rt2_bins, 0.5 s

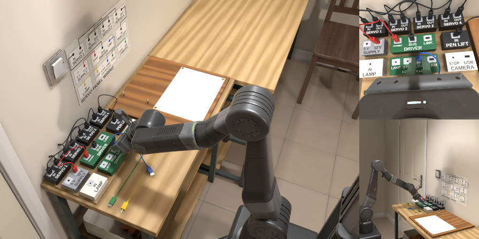R 622 -37 61, 65 1 -76, 1 -100 -1, 14. Base. Camera 99 615 1045, 27 -63 -72, -91 -40 1

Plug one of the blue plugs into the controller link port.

0 128 128 118 128 128 128 255 128 128 128
